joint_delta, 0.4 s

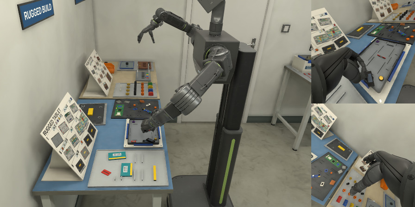R joints -60 80 87 125 85 -81 25, 394 -410 464, 0 0 -100, 100 0 0, 81, tips 13 -10 103, 18 89 104, 3 89 105, -11 90 102, -24 88 86. L joints 71 53 -125 112 -1 -15 105, 380 116 97, -20 -37 -90, -88 47 1, 0, tips 14 -34 91, 16 -43 92, 6 -37 62, -8 -34 55, -18 -33 50. Torso joints 871. Base. Camera 434 1302 875, -6 -89 -46, -100 5 3

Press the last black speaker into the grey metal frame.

L558533458527524387476500t501495496i501506496m500500497r500500497l500500498 B500500500
